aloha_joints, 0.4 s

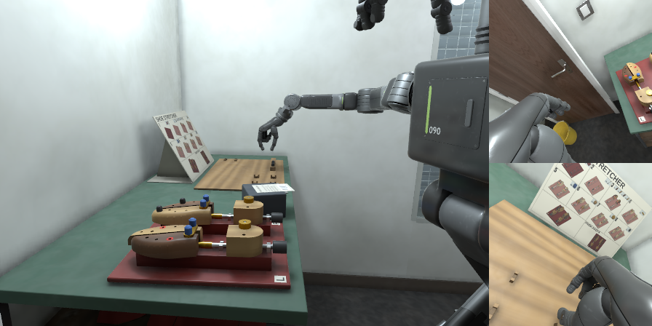R joints 111 106 -109 76 90 -52 -8, 310 -734 122, 1 1 -100, 92 -39 0, 13, tips 15 27 124, 15 67 125, 6 43 74, -10 40 66, -21 39 59. L joints 135 56 -81 117 98 -104 67, 356 223 446, 0 0 -100, -100 -10 0, 96, tips 15 12 123, 21 -106 124, 4 -106 125, -13 -107 122, -28 -104 102. Torso joints 298. Base. Camera 617 613 361, -15 -96 -22, -99 15 0
[2.363, 0.972, -1.411, 2.035, 1.717, -1.818, 1.161, 1.00, 0.015, 0.012, 0.123, 0.021, -0.106, 0.124, 0.004, -0.106, 0.125, -0.013, -0.107, 0.122, -0.028, -0.104, 0.102, 1.941, 1.854, -1.894, 1.327, 1.578, -0.904, -0.140, 0.14, 0.015, 0.027, 0.124, 0.015, 0.067, 0.125, 0.006, 0.043, 0.074, -0.010, 0.040, 0.066, -0.021, 0.039, 0.059, 0.298, 0.000, 0.000, 0.000]

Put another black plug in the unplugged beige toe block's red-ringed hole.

[2.363, 0.972, -1.411, 2.035, 1.717, -1.818, 1.160, 1.00, 0.015, 0.012, 0.123, 0.021, -0.106, 0.124, 0.004, -0.106, 0.125, -0.013, -0.107, 0.122, -0.028, -0.104, 0.102, 1.979, 1.753, -2.036, 0.883, 1.874, -0.865, -0.481, 0.14, 0.015, 0.027, 0.124, 0.014, 0.067, 0.125, 0.006, 0.044, 0.075, -0.010, 0.040, 0.066, -0.021, 0.039, 0.059, 0.298, 0.000, 0.000, 0.000]
